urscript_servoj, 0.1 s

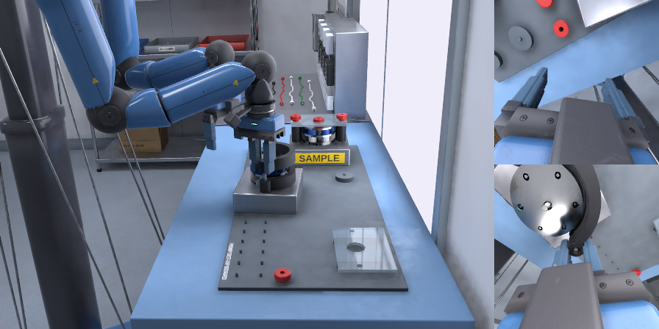R joints -15 5 102 0 -107 -45, 453 -115 122, 0 0 -100, 86 -50 0, 24. L joints -25 -9 117 0 -108 -14, 345 95 118, 0 0 -100, -62 -78 0, 94. Torso joints 831. Base. Camera 509 -1213 560, -8 93 -37, 100 6 -5
servoj([-0.2648, 0.0957, 1.7746, -0.0029, -1.8684, -0.7797]) # right
rq_move(190) # right
servoj([-0.4292, -0.1638, 2.0415, -0.0023, -1.8786, -0.2459]) # left
rq_move(0) # left
set_torso([0.831])
set_base([0.000, 0.000, 0.0000])

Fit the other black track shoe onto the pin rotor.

servoj([-0.2637, 0.0862, 1.7314, -0.0012, -1.8123, -0.7815]) # right
rq_move(214) # right
set_base([0.000, 0.000, 0.0001])
